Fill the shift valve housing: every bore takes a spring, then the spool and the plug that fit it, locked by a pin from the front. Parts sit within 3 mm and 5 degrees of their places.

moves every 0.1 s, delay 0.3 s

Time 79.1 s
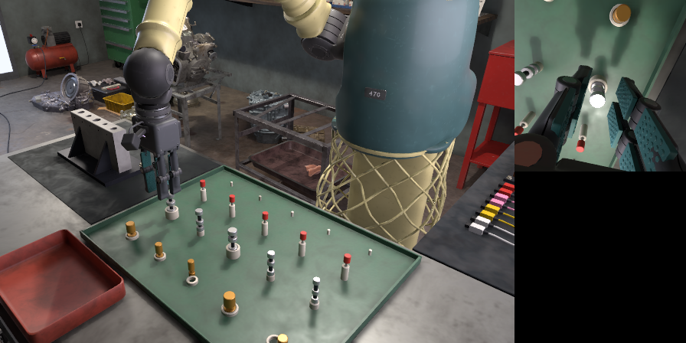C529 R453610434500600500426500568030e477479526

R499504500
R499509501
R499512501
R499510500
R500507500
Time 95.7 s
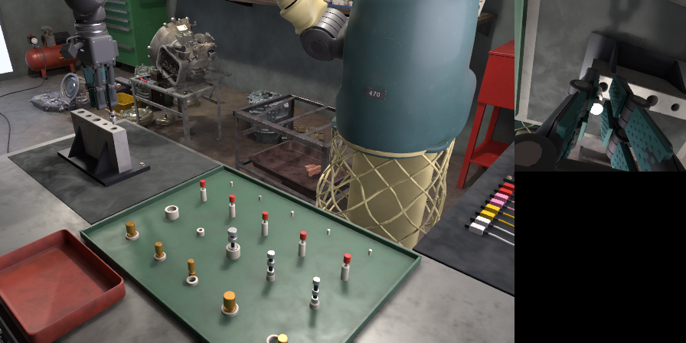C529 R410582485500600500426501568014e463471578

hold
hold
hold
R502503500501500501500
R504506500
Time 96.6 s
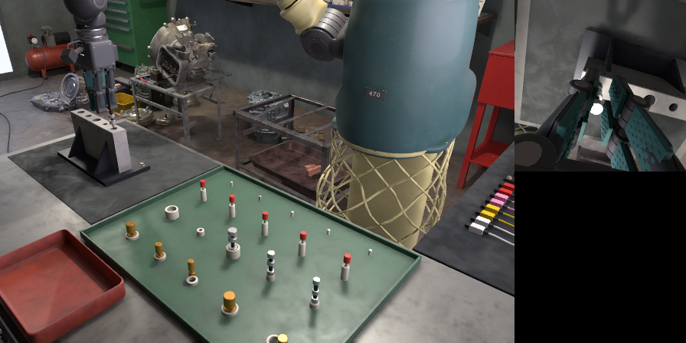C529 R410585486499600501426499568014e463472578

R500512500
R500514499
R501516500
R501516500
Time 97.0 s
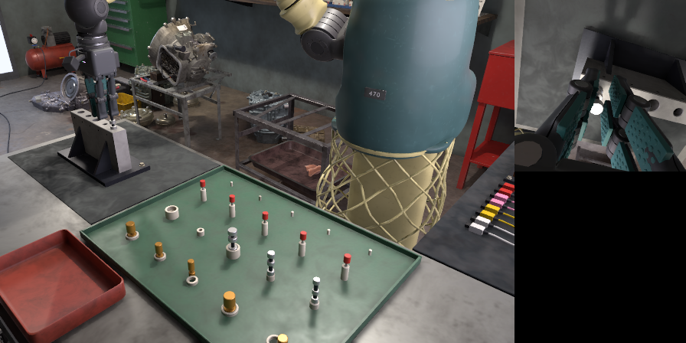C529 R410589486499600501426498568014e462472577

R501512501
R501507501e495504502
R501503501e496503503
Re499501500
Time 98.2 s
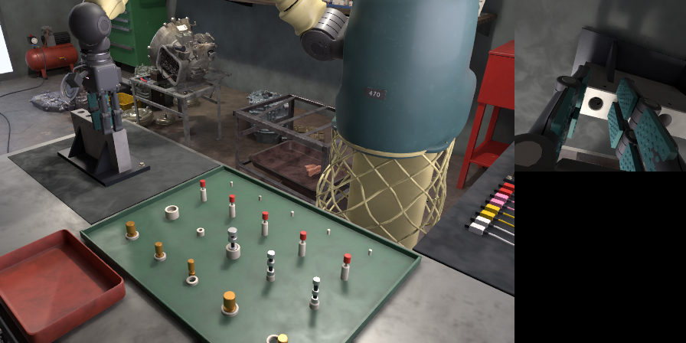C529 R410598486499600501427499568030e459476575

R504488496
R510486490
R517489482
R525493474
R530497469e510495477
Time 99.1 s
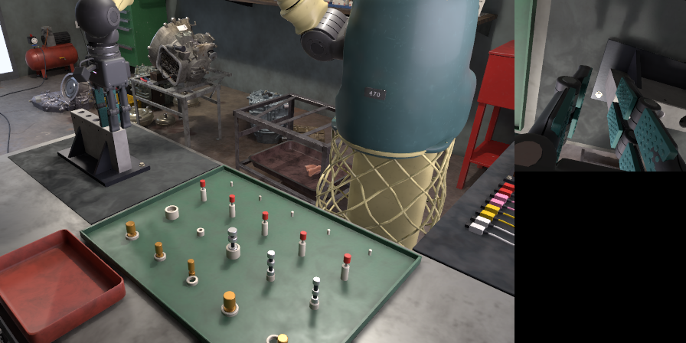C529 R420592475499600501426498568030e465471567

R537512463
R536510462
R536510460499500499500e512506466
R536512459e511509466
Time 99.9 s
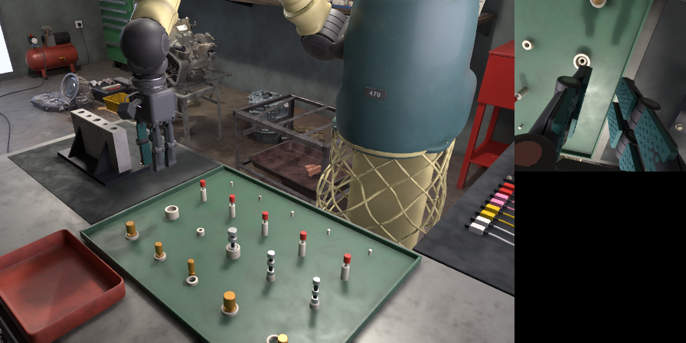C529 R452600441499600501427499568030e477473536

R533511464e517511469
R534510462e518512468
R534508463
R531505467
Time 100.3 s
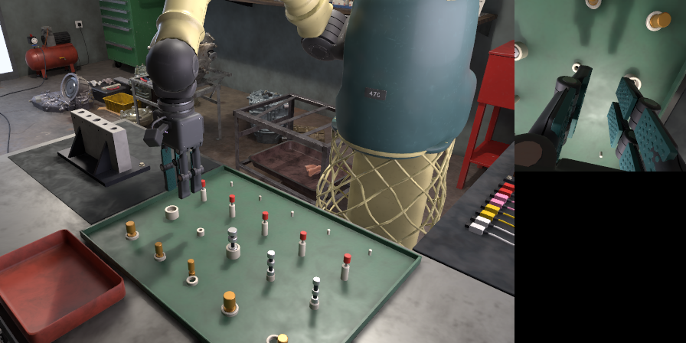C529 R467605425500600501427499568030e484477520

R525503474
R520501480
R514501487
R509502492
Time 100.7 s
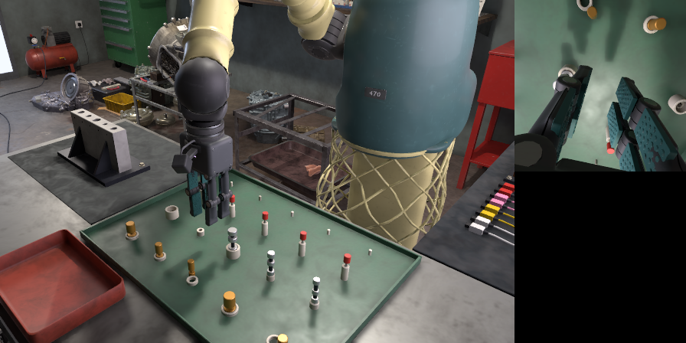C529 R481609409500600501427499568030e493483507

R504501496
hold
R500499500499500500500
hold
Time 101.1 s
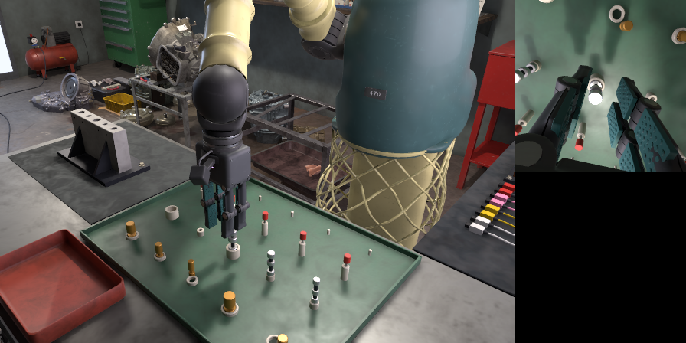C529 R488610402500600501427499568030e497485501

hold
R499505501
R499511502
R500513502
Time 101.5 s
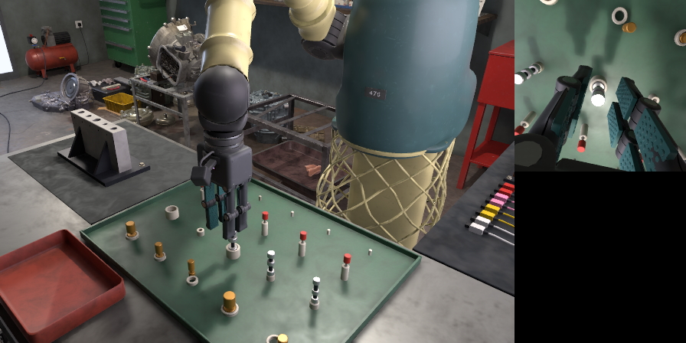C529 R488610402500600500427500568030e497485501

R500511501
R500507500
R500504500
hold
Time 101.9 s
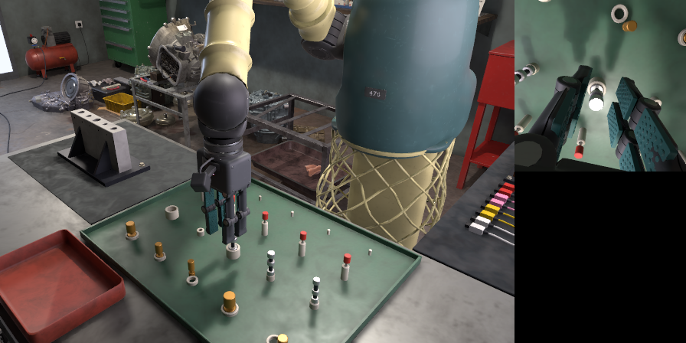C529 R488614402500600500427500568030e497486500

hold
R501500500500500500479
hold
hold
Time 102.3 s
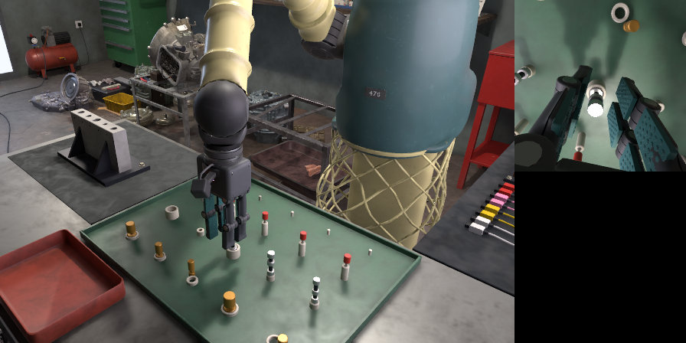C529 R488616402500600500427500568030e497487499

hold
hold
R500495501500500500493e496499504
R500489501
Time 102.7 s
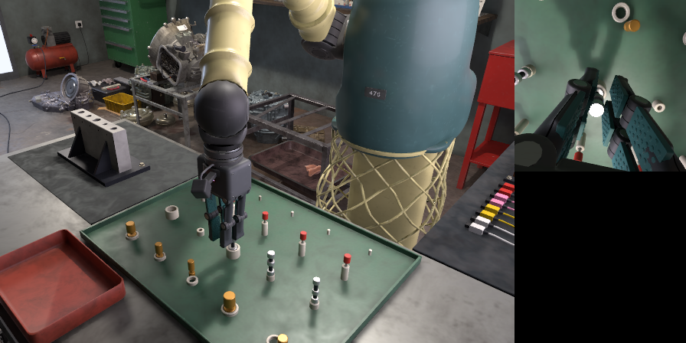C529 R488616402500600500427500568016e497487499

R500481501
R500476501
R500477500
R500481499
R500488499
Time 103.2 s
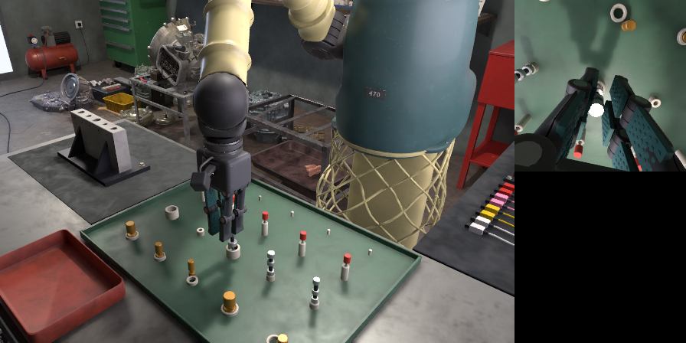C529 R487612403500600500427500568016e496485502

R500492500
hold
hold
hold
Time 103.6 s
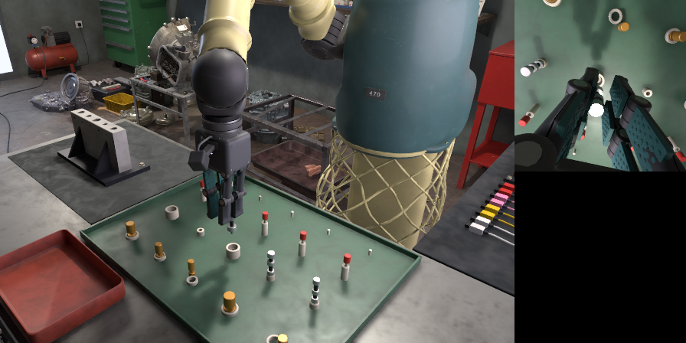C529 R487604403500600500427500568016e497482504

R497499503
R492499507
R485498516
R479498524
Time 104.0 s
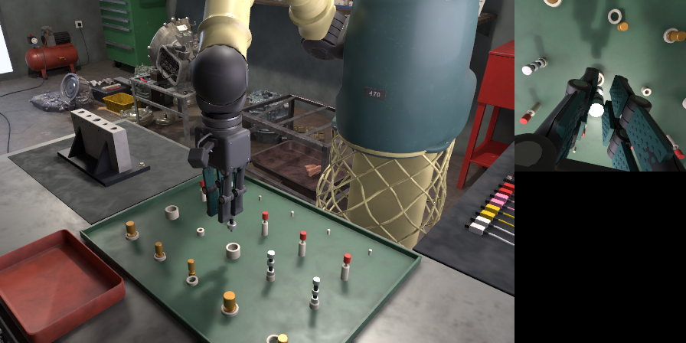C529 R487603403500600500427500568016e497481505

R473495529e480492525
R467491534
R464489538
R463487540
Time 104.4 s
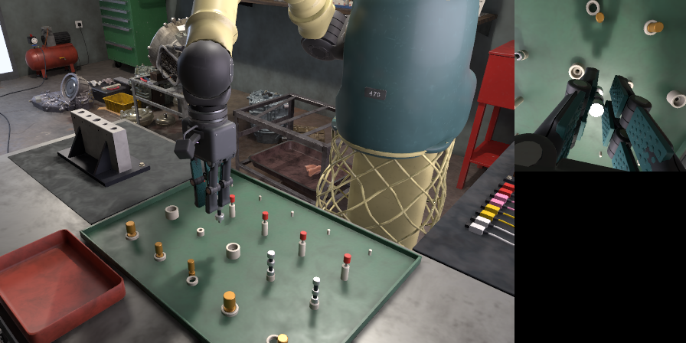C529 R480602411500600500427500568016e494479510

R463484539
R462483538e480491538
R463486537
R464489537
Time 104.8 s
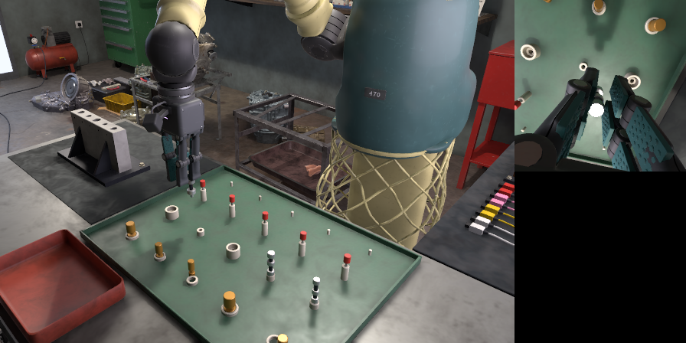C529 R464597427500600499427500568016e485474524

R463487537
R462484538e484497537
R461484538
R461486538
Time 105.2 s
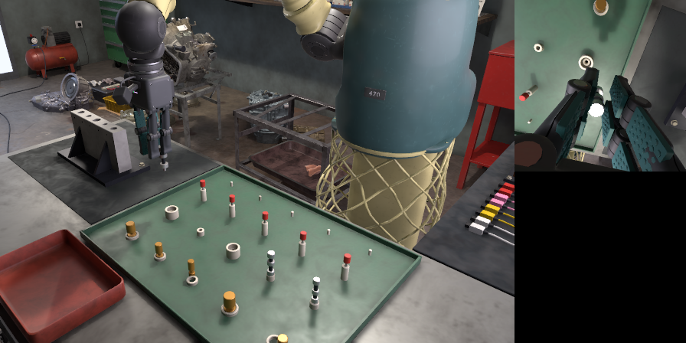C529 R448591444500600500427500568016e477471541

R464488537
R467491538e487502534
R465494539
R462497539
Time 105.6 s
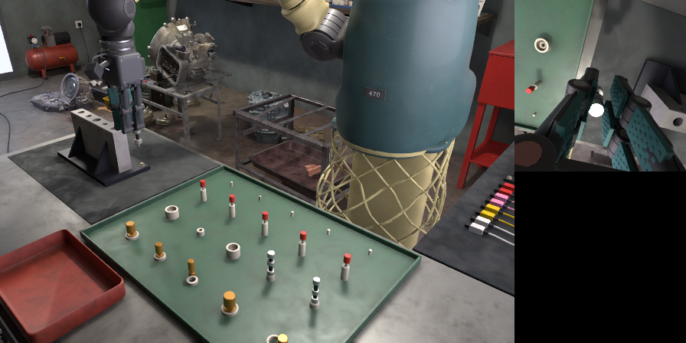C529 R430585460500600499427500568016e470469557

R462501540
R463502540e486509531
R463499539
R461497539
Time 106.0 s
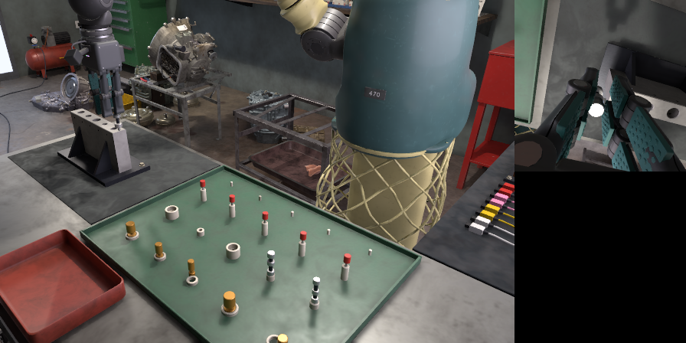C529 R415583477500600500427500568016e465471572

R462496539
R464496538e491511527
R467496535e491512524
R469498531e492511518
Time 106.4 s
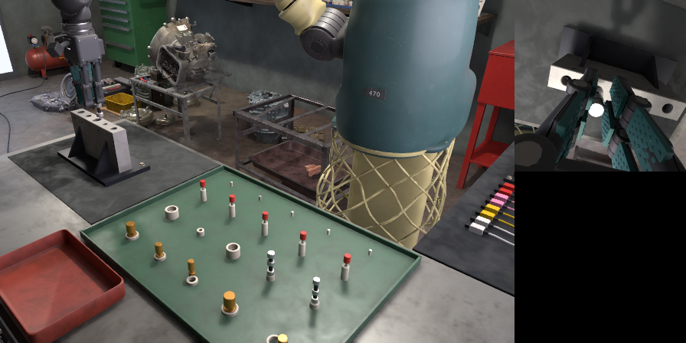C529 R398583495500600500427501568016e459475585

R475500524
R480501518
R488503512
R494503507
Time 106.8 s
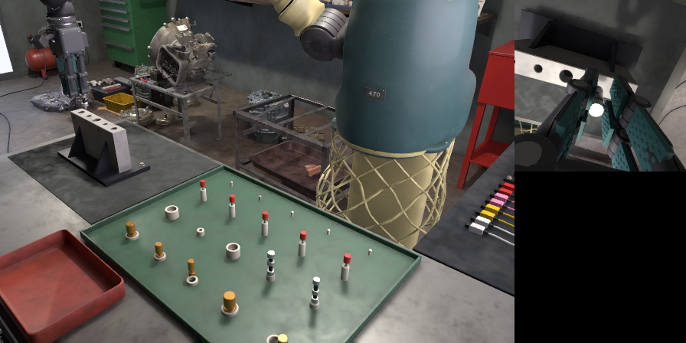C529 R383582510500600500427500568016e455480596

R498502503
hold
hold
hold
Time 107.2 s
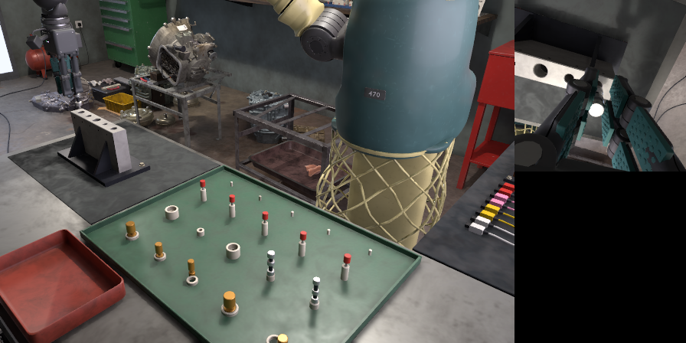C529 R378584515500600500427500568016e453482598

hold
R502503499
R503506499
R503507499
R501507499
R500507500
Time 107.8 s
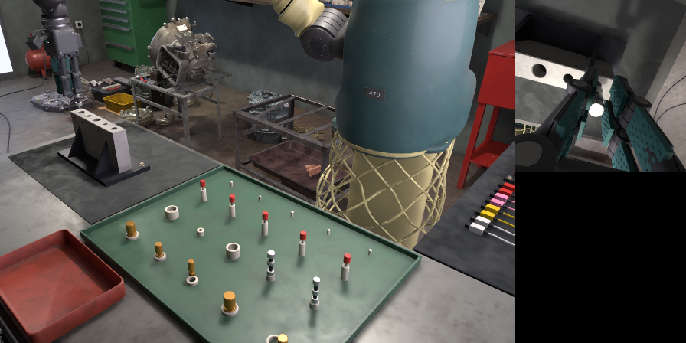C529 R378584514500600500427500568016e453482598

R500508500
R500511500
R500515500e494507500
R500516500e494508500
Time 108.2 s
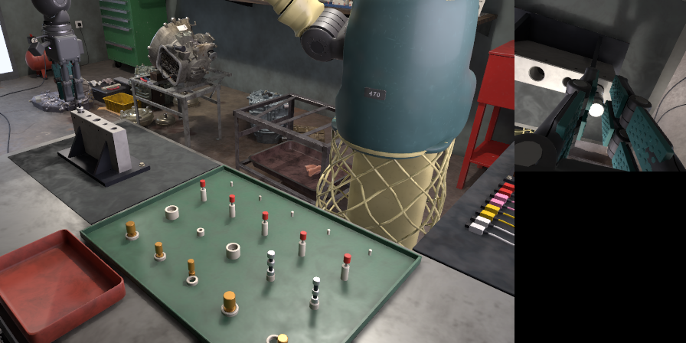C529 R379588514500600500427500568016e453483597

R499516500e495507498
R500511500
R500507500
R499503500
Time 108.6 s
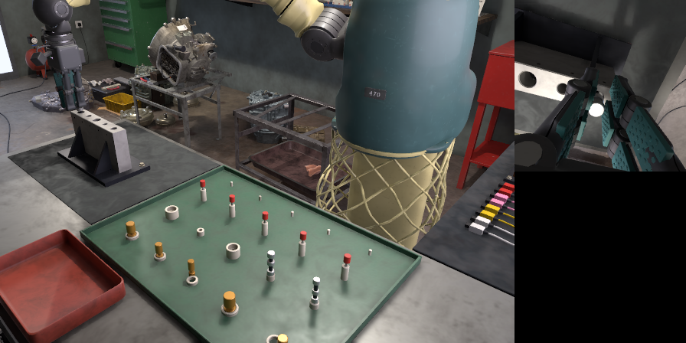C529 R379594514500600500427500568016e450486597

hold
hold
R499500500500500501515
R499500500500499501514
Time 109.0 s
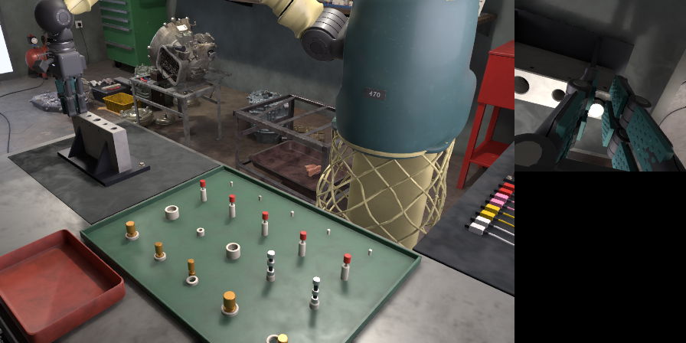C529 R379598514500600500427500568016e449487596

R500499500
hold
R502496499
R504489498
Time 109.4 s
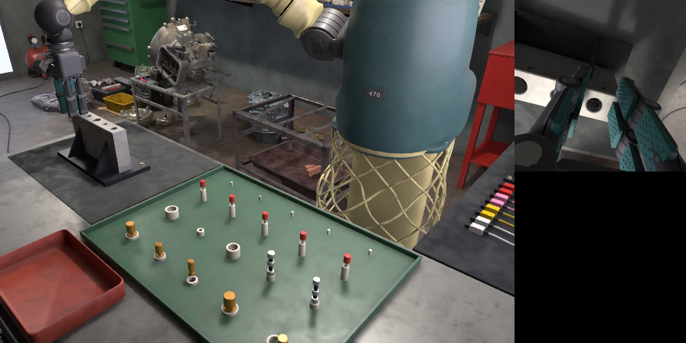C529 R378598514500600500426500567030e449487596

R508485494
R515486488
R524491479e507490490
R532495470e508489483
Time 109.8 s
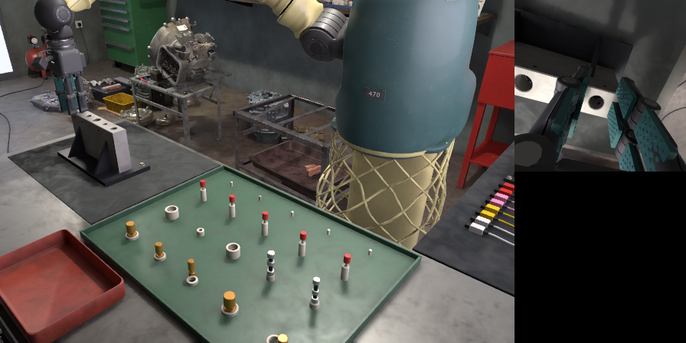C529 R379595514500600500426500567030e450486596

R537499463e509488476
R540500460e509488472
R541500459e509489471
R541501459e510491470
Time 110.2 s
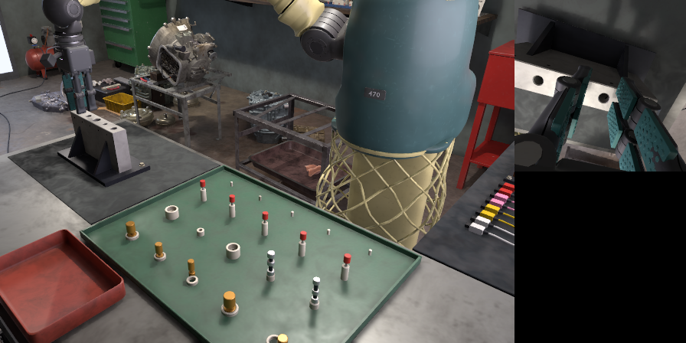C529 R390592503499600500426499567030e454481592

R539501459e511493469
R538499458e512493469
R538498460e512493469
R539498461e512493470
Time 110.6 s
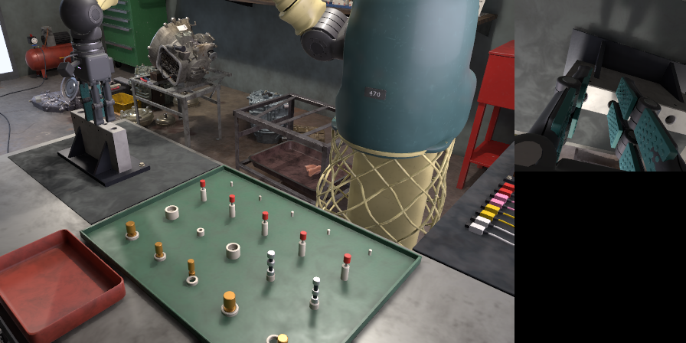C529 R408593486499600501426499567030e458476579

R539500461e513495469
R540504461e513497467
R539507462e513499467
R539510461e514501464
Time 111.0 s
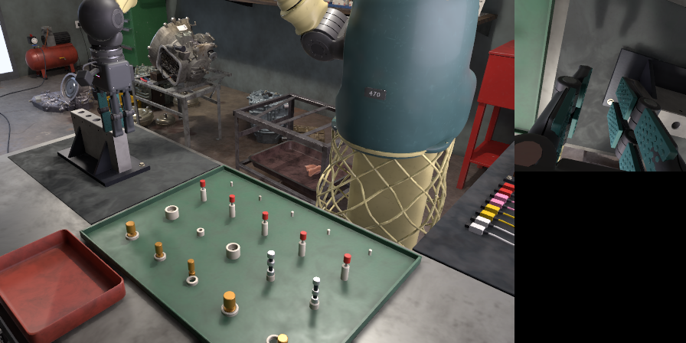C529 R424592468499600500426499567030e464473565

R539510460e514503464
R537509461
R536508461
R537509461
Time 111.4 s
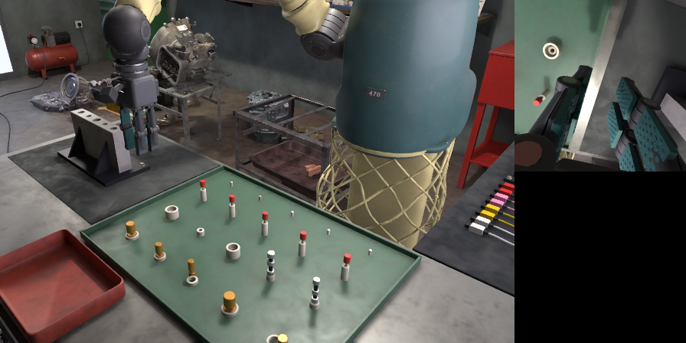C529 R441596451499600501426499567030e471472549

R538510461
R538510460e516510466
R537510461
R537509461
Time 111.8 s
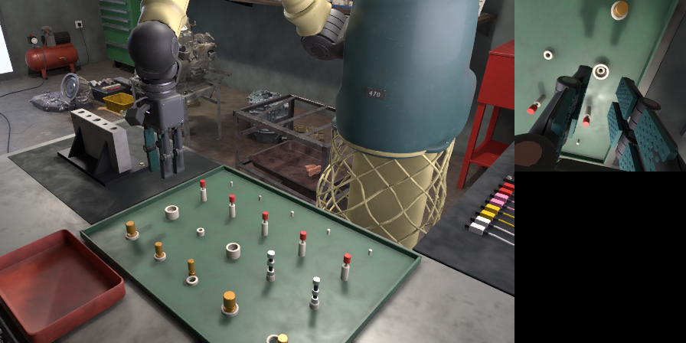C529 R457600434499600501426499567030e478474532

R538509462
R538509462e519513469
R538509463
R538510462
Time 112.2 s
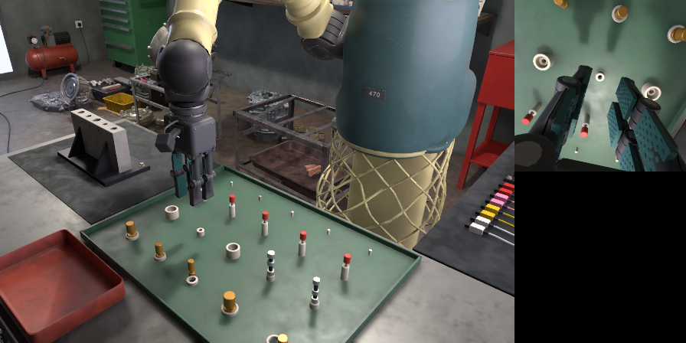C529 R474604416499600501426499567030e487478517

R537509463
R535506467
R530503472e515513480
R524503477499500499500e511512484
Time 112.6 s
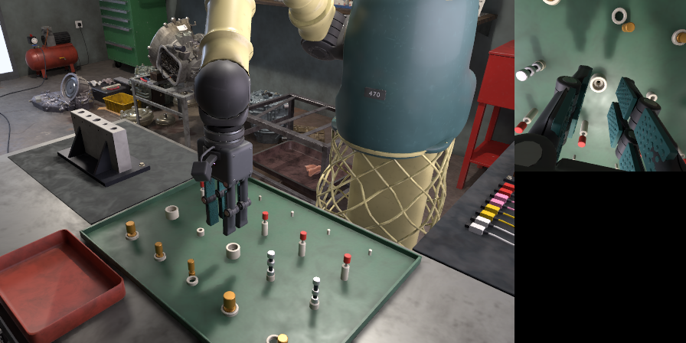C529 R490608400499600501426499567030e497484502

R517503483e510509488
R513502488e508506492
R508500493e504503496
hold
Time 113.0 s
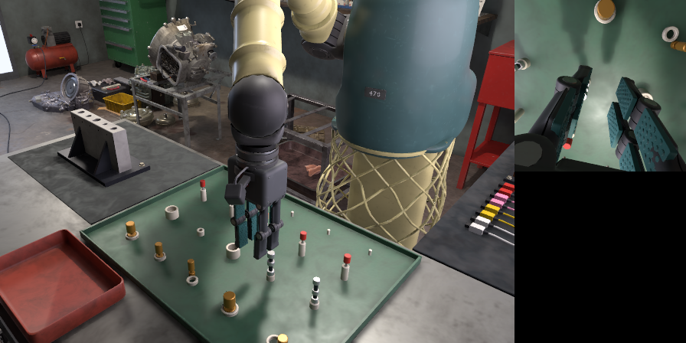C529 R502610388500600500426500567030e505491492

R499500501
R499500501
hold
R501502500
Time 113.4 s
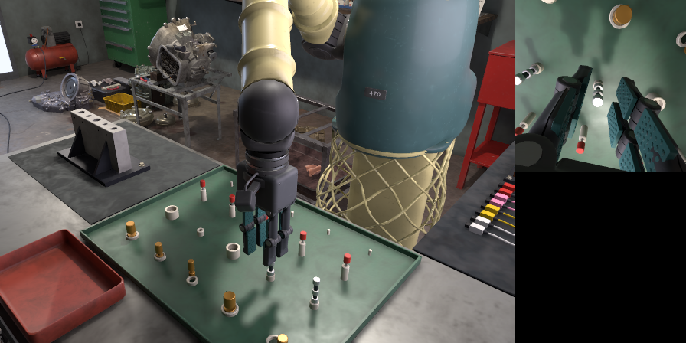C529 R505611386500600500426500568030e507492490

R500507501
R500510502
R501510502
R501507501
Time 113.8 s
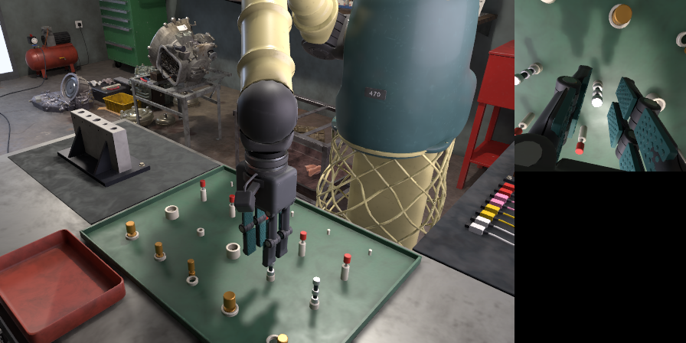C529 R505611386500600500426500567030e507492490

R501504501
hold
hold
R500500500500500500477
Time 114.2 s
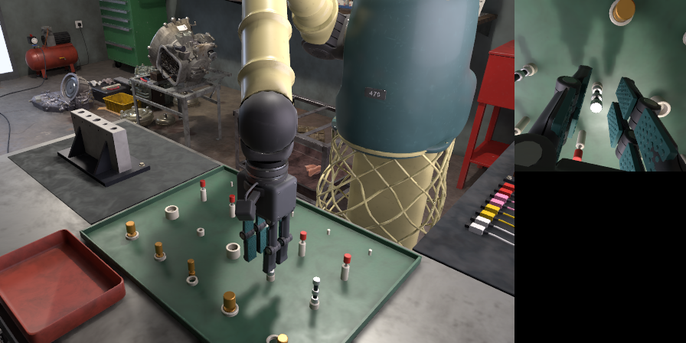C529 R505615386500600500426500567030e507494489

hold
hold
hold
R500499500
